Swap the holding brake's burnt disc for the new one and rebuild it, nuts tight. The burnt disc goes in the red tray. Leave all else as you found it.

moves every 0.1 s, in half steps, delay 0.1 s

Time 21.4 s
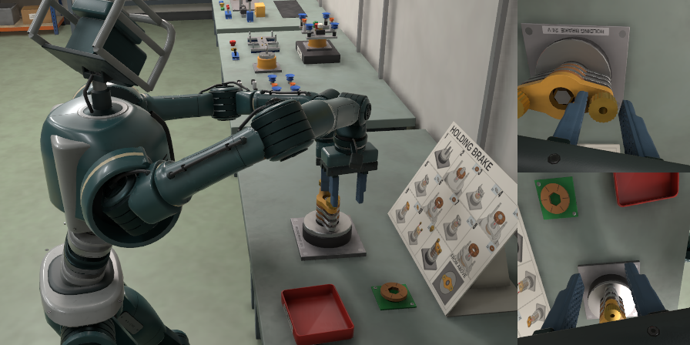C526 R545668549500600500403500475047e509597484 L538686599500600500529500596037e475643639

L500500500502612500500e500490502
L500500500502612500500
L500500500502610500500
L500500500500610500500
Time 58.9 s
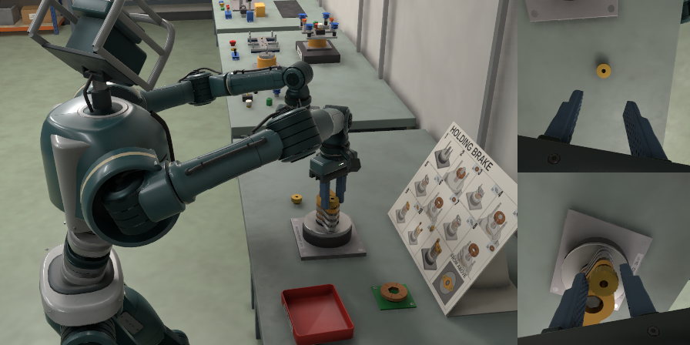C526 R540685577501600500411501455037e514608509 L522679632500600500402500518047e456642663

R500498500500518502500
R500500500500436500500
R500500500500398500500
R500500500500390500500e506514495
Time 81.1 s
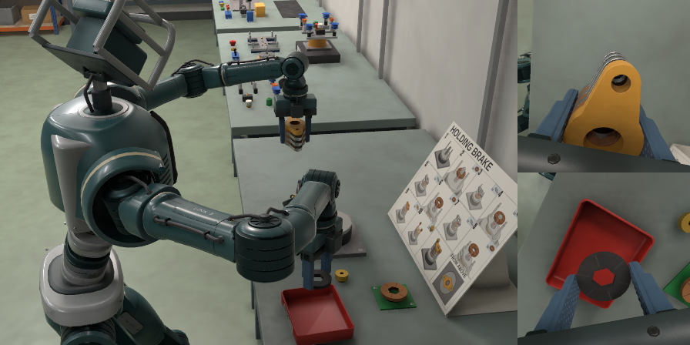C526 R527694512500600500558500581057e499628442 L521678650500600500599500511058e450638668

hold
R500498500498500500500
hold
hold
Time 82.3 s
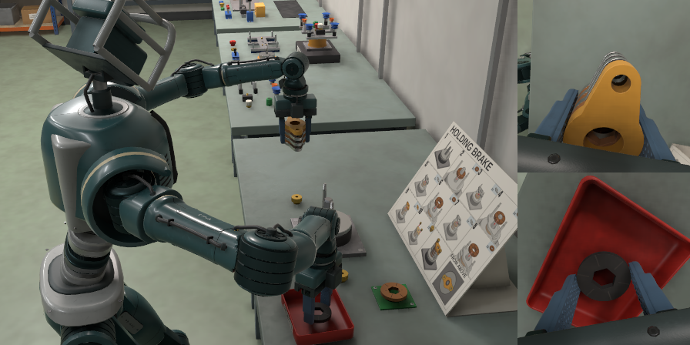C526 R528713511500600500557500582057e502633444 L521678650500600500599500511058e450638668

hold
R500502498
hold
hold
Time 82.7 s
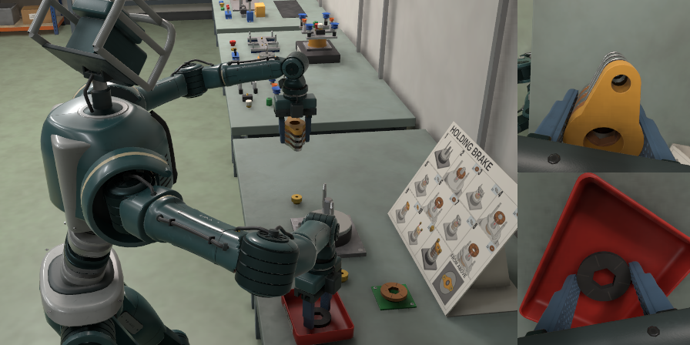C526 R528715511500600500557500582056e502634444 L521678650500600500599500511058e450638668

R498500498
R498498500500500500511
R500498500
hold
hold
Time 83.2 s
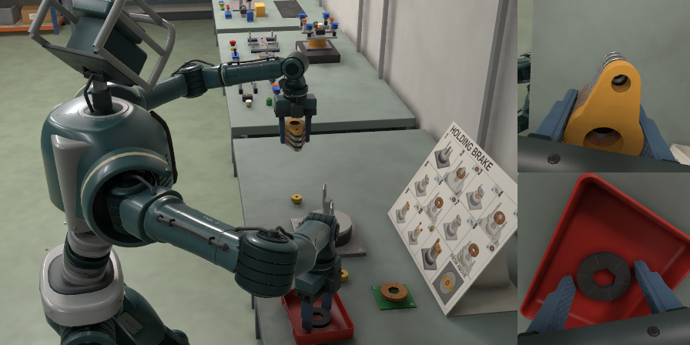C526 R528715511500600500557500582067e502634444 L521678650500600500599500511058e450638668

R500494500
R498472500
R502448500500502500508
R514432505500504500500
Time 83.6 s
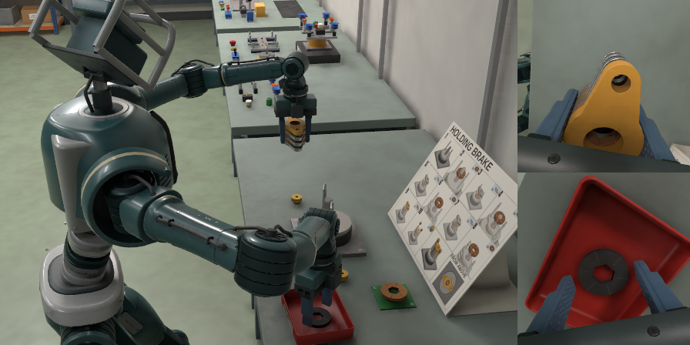C526 R528709511500600500558500582073e501632443 L521678650500600500599500511058e450638668

R533430513500508500500
R566454524500518500500
R593484534500526500500e543486558
R611500542500530500500e552492577
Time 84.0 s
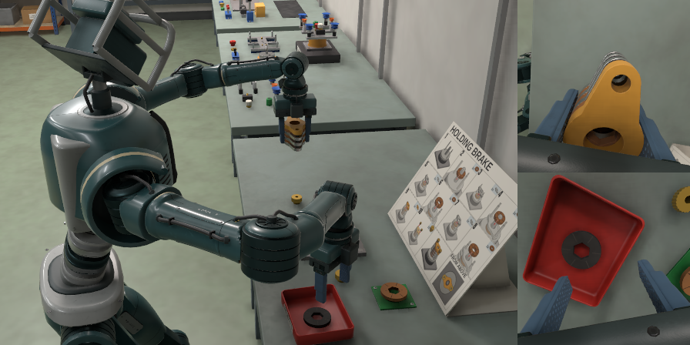C526 R541699516500600500567500574075e506628450 L521678650500600500599500511058e450638668

R613504542500530500500e551500587
R607506539500528498500
R597504535500526498500
R574504526500520498500
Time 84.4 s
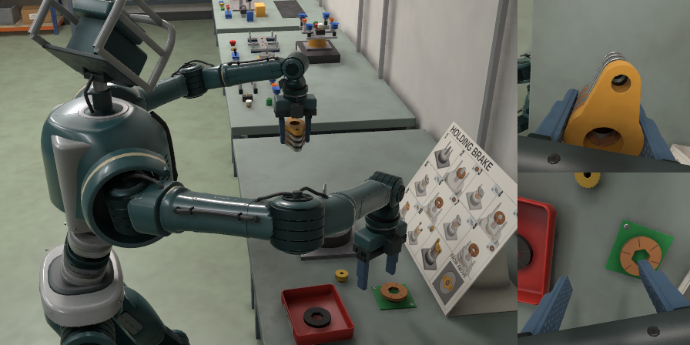C526 R564700525499600500582501558075e516629469 L521678650500600500599500511058e450638668

R551502518500514498500
R525502508
R508500501500502498500
hold
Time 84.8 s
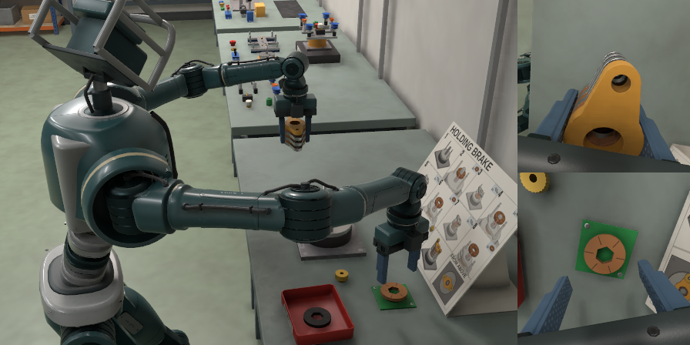C526 R571700528499600500585500552075e518631476 L521678650500600500599500511058e450638668

hold
hold
hold
R500502500
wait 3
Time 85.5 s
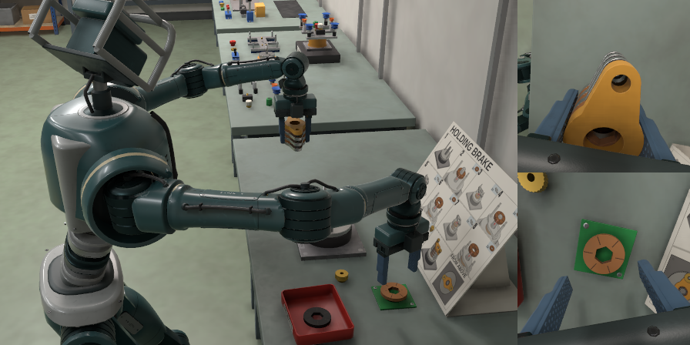C526 R571701528500600500585500552075e518631476 L521678650500600500599500511058e450638668

R498518504
R495536508
R495542508
R498536504500502498500
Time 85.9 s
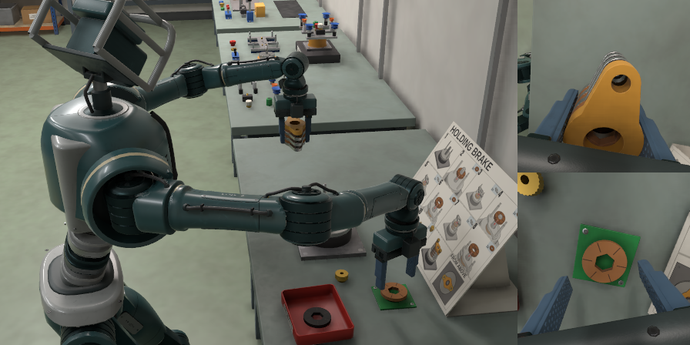C526 R570707529500600500585500552075e518634477 L521678650500600500599500511058e450638668

R498532502
R498528500
R500518500
hold
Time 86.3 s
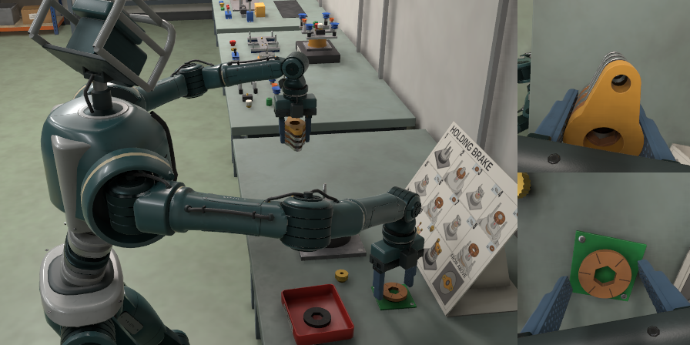C526 R570713530500600500586500552075e519637478 L521678650500600500599500511058e450638668

R500498500
R498498498500500500460
R498498498500500500460
R500498500500500500460
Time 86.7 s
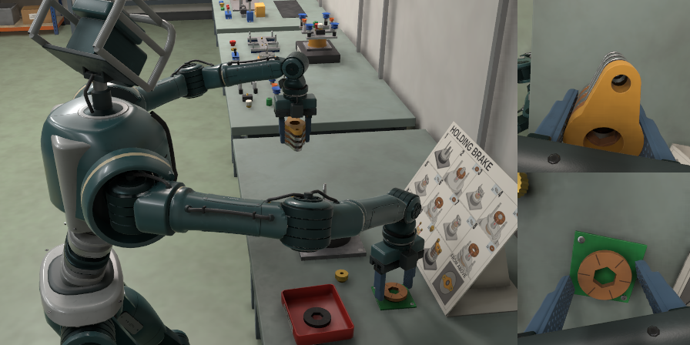C526 R570713530500600500586500552061e519637478 L521678650500600500599500511058e450638668

R500498500500500500460
R498500500500500500490
R498500500500500500490
R500500500500500500490
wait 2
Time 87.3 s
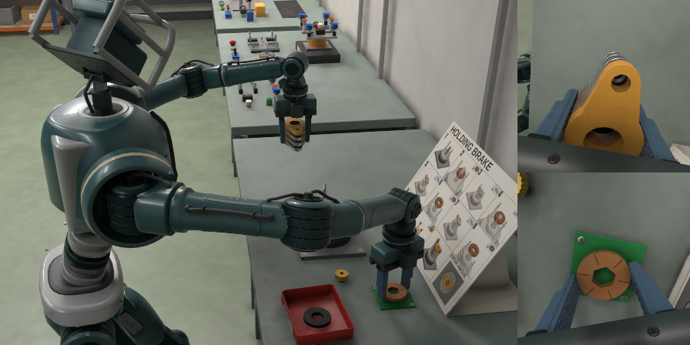C526 R570713530500600500586500552056e519637478 L521678650500600500599500511058e450638668

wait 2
R498476500
R495454506
R486438525
R474436546
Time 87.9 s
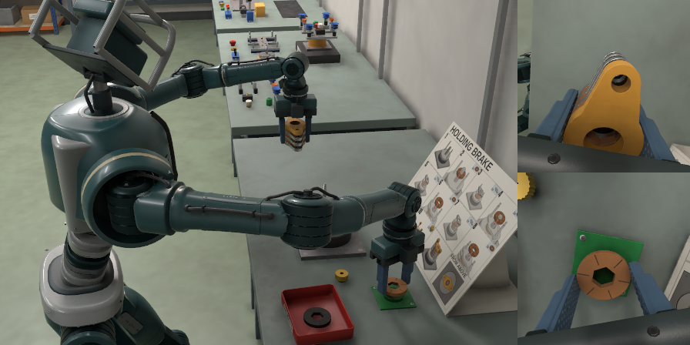C526 R570706531500600500586500552056e518633478 L521678650500600500599500511058e450638668

R464432565e502460524
R459430577e503460536
R457428581e502460544
R455430584
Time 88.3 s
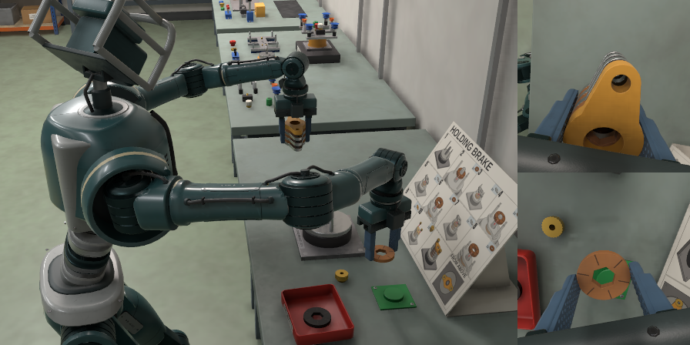C526 R562691545500600500586500552056e519624485 L521678650500600500599500511058e450638668

R454438586
R450448590
R450466596
R447482600
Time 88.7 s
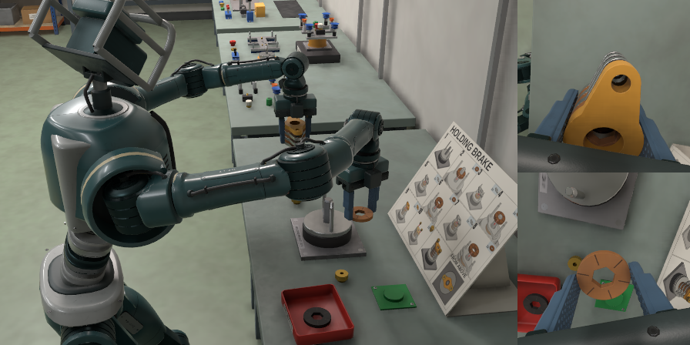C526 R551679565500600499586500552056e518619499 L521678650500600500599500511058e450638668

R450494596
R452500586502498500500
R462510565
R476520544
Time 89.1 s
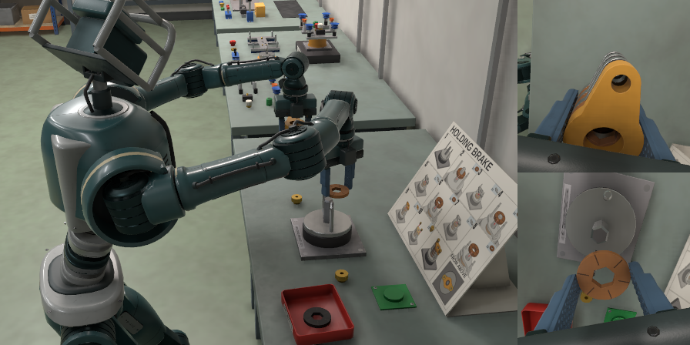C526 R540678585500600500585500553056e516620514 L521678650500600500599500511058e450638668

R490530521
R495532506
R498520498500500498500
hold
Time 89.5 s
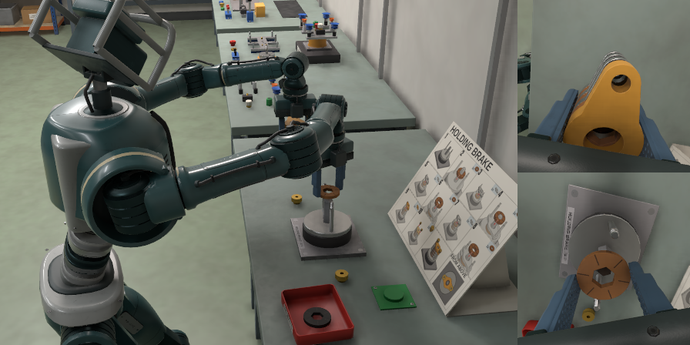C526 R538684589500600500585500553056e516623516 L521678650500600500599500511058e450638668

hold
hold
R502506500
R502514500
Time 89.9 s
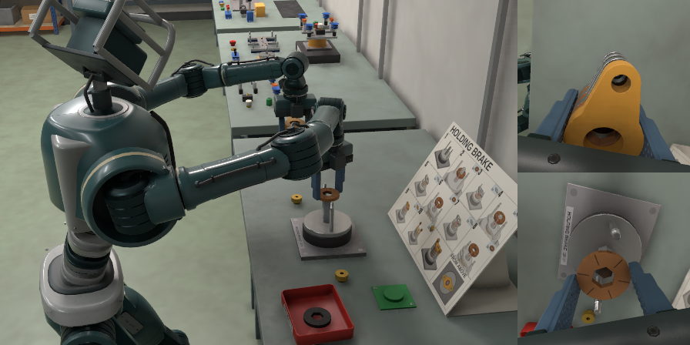C526 R538685589500600500585500552056e516623516 L521678650500600500599500511058e450638668

R500518500500502500500e500504502
R500518498e500502500
R498522498
R498532500
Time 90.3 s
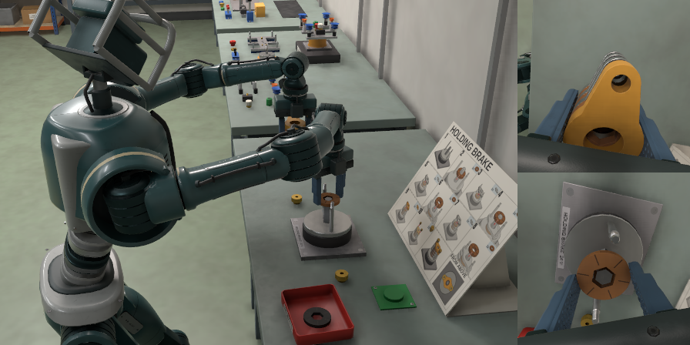C526 R538690589500600500586500552056e516624517 L521678650500600500599500511058e450638668

R500538500
R500542500
R500540498
R498536498
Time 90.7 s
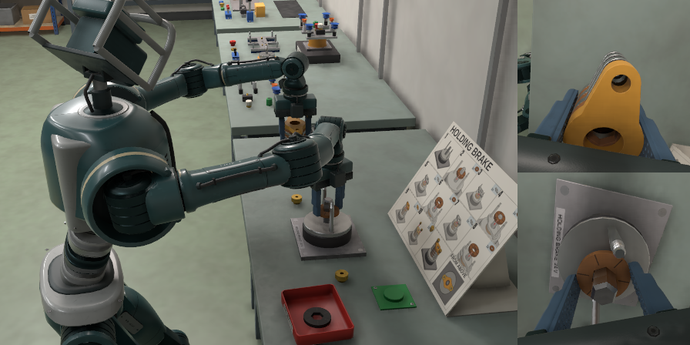C526 R538699589500600500586500552056e517629517 L521678650500600500599500511058e450638668

R500526498
R500518498
hold
R498502500
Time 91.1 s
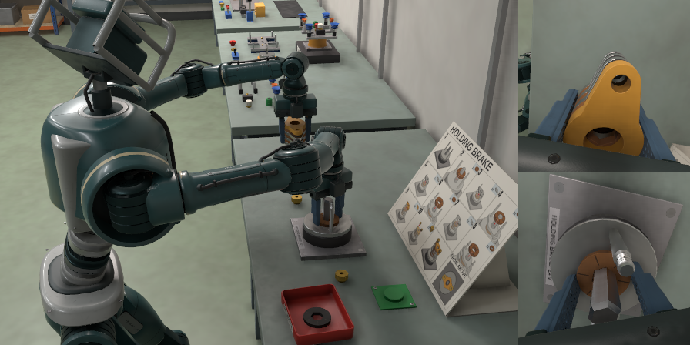C526 R538703589500600500586500552056e517631518 L521678650500600500599500511058e450638668

hold
hold
R498504500500500500512
hold
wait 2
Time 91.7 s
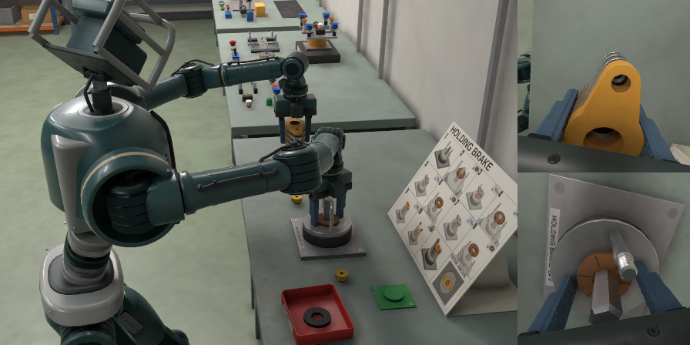C526 R538703589500600500586500552068e517632518 L521678650500600500599500511058e450638668

R500484500
R500460500
R500434498 L501494486
R500414498 L509494463
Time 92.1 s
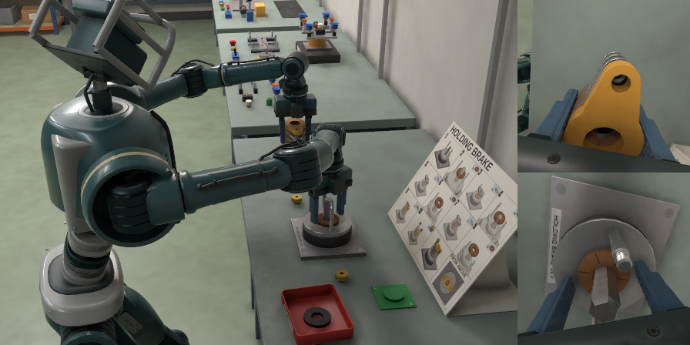C526 R538698589500600500586500552068e516628517 L521678650500600500599500511058e450638667

R498412498500498500500 L517494437e526496480
R498422496500496500500 L523496418e537494471
R500444482500480502479 L526496406e548498460
R503470460500454502500 L527496402e550500454
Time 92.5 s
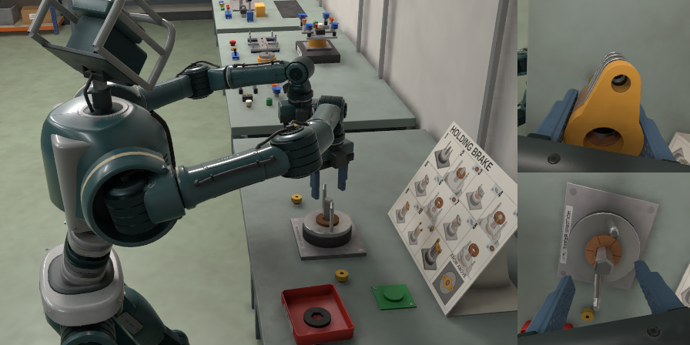C526 R538680588500600500584500554068e516620515 L525678635500600500599500511058e458638661

R508488436500430500500 L527496402e546500452
R509498418500410500500 L526498404e547496448
R510500411500398500500 L526496404e545492444
R508502406498396500500 L526498404e546494438
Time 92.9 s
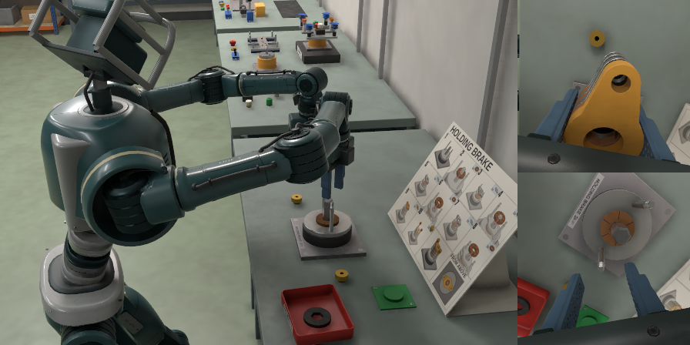C526 R540678573500600501541499591047e518620498 L531679614500600500599500511058e469638649

R510502407498394500500e499506416 L526494404
R508510408498396502500e495510419 L524496408
R507528416500404502500e493520423 L521496422
R506556432500422500500e493532439 L515498443
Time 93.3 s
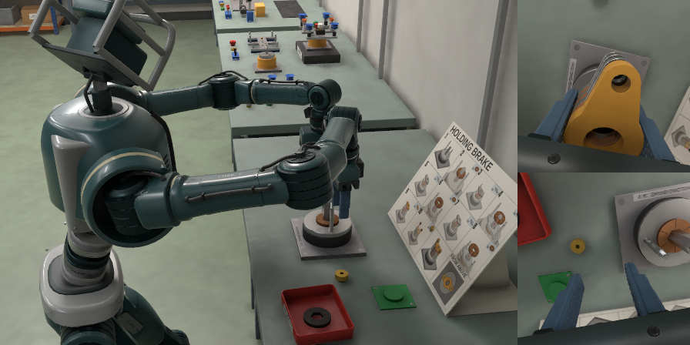C526 R543679553500600500465500594047e518622479 L537680594500600500599500510058e477636635

R504576456498448500500e497534466 L509496467
R502588480498476500500 L503494488
R500582496
R500564500 L500494502
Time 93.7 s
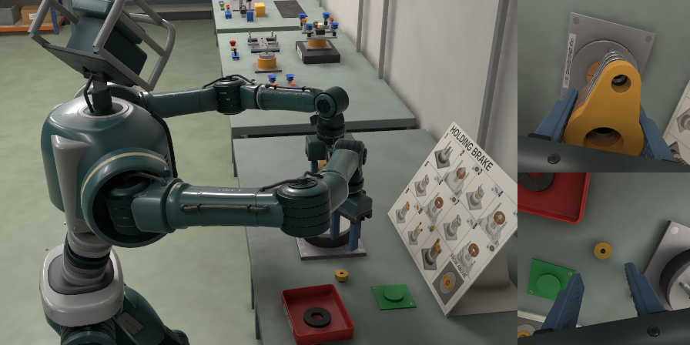C526 R544696545500600500437500578047e518631475 L539680588500600500599500511058e479636631

R498536500
R498514500
hold
R500498500
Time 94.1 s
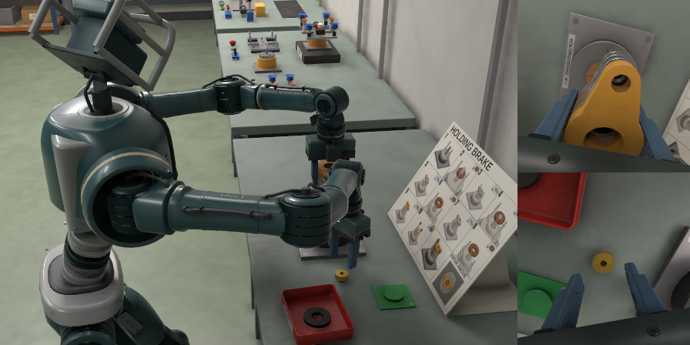C526 R544703545500600500437500578047e518633476 L539680588500600500599500511058e479636631

hold
hold
L498504500
L498514500
L500518500
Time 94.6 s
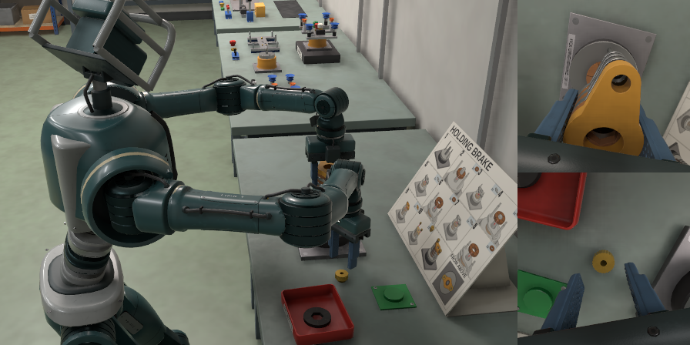C526 R544703545500600500437500578047e518633476 L539682588500600500599500511058e479637631

L500516500
L498516498
R498502500 L498514498
R498518498 L500514500
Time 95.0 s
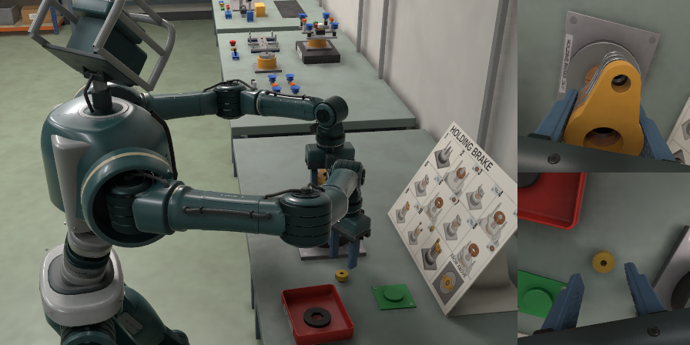C526 R544703545500600500437500578047e518633476 L539687588500600500599500511058e479640631

R498534498 L500514500
R498540498 L500518500
R498538500 L500518500
R498534500 L498524500
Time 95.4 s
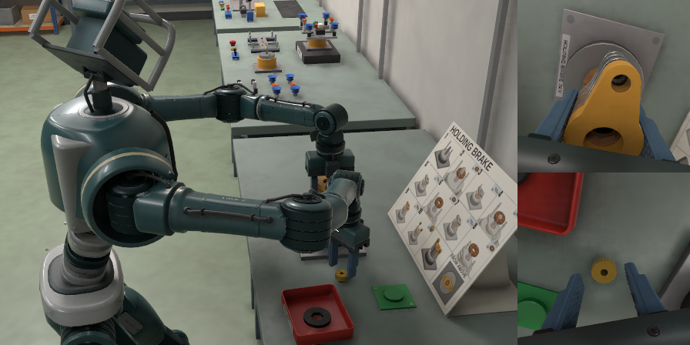C526 R544711545500600500437500578047e518637476 L539692588500600500599500511058e479643631

R498528500 L498528500
R500516498 L500530500
L500528500
L500522498
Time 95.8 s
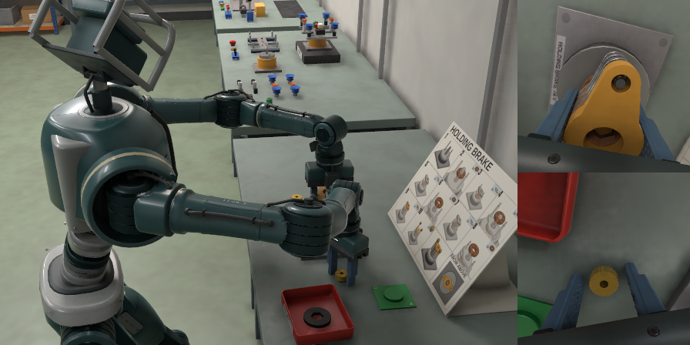C526 R544715545500600500437500578047e518639477 L539700588500600500599500511058e478647631

L498512500
L498502500
L500498500
hold
hold
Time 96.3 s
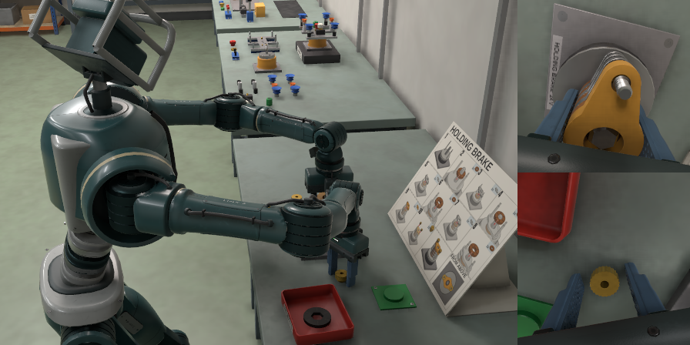C526 R544715545500600500437500578047e518639477 L539702588500600500599500511058e478648631

R500500500500500500460 L500502500500498500512
R500500500500500500460
R500500500500500500460 L498502500500500500500
hold
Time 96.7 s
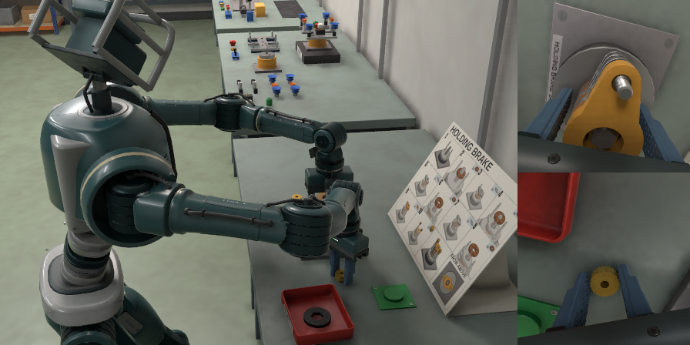C526 R544715545500600500437500578029e518639477 L539702587500600500599500511070e478648631

L500502500
hold
L500486500
L500460500
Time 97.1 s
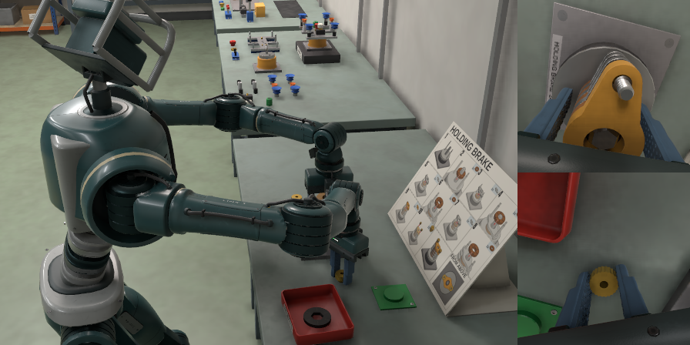C526 R544715545500600500437500578028e518639477 L539701587500600500599500511070e478648631

L500432500
L498416500
L498416502500496500477e502454502
L497432508500488500500e499458506
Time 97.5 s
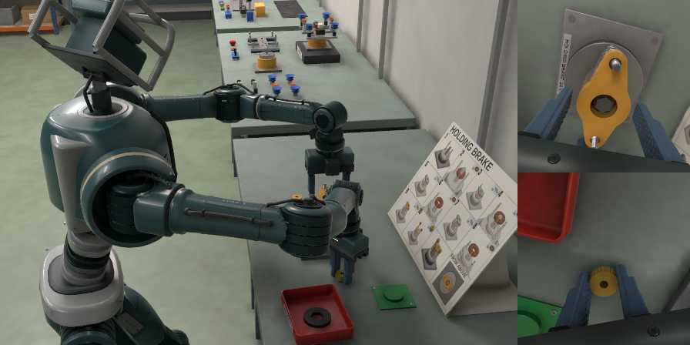C526 R544715545500600500437500578028e518638477 L539684588500600500599500512068e479639632

L492458521500464500500
L485482539500432500500
R500486502 L481494553500408500500
R500464502 L479500558498396502500
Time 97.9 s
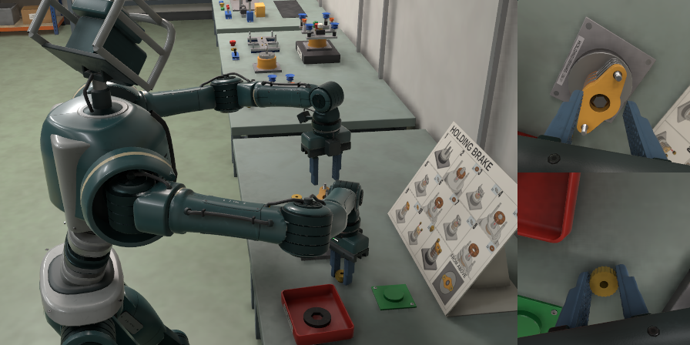C526 R543714545500600500437500578028e518638477 L536679595501600501584499555047e476637638

R500436500 L477500558498392500500e474508548
R500408500 L477500558500392500500e472506546
R500392504 L477500560500392500500e472504544
R499388510e496448504 L477502560498392500500e468506541
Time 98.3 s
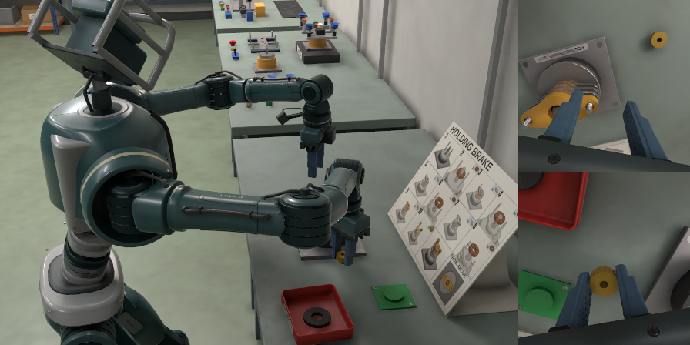C526 R544696545501600500437500578028e518630475 L531679608500600501517499599047e470639648

R495400530500496502500e500450522 L477500560498392500500
R495416558500494500500 L477500558500392500500
R493444582500494500500 L479508558500392502500
R491472600500492500500 L479514560498392500500
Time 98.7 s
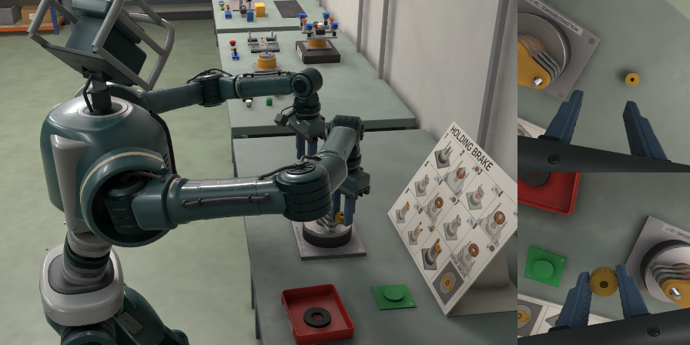C526 R542678556500600500435500576028e518622484 L526679621500600500440500580047e463641657

R489492601500492500500 L479528558498398500500
R488500587500494498500 L482548551500412500500
R492508564500496498500 L487570535500436500500e472528520
R497518534 L495588516500468500500
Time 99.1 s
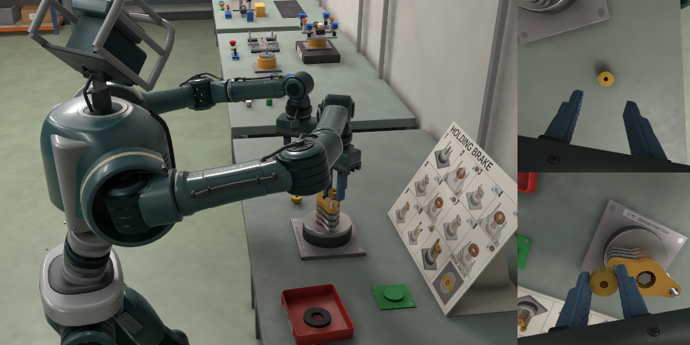C526 R540677575500600499431500572028e519622502 L522689632500600500404500527047e455647663

R501520514502498500500 L498584504500488500500
L500566500
L500538500
L500516500
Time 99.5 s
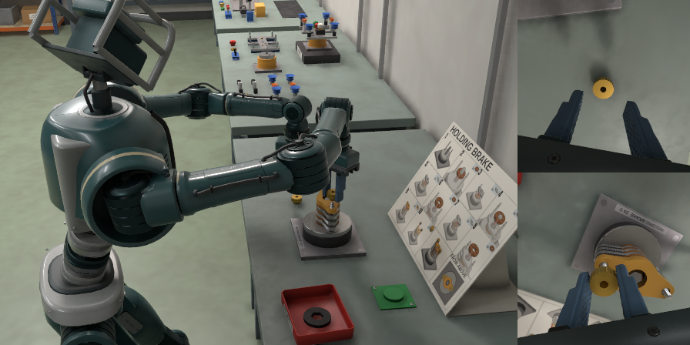C526 R540680577500600500430500572028e519623504 L522704632500600500402500522047e453653663

hold
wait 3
L500500500
L502500500
hold
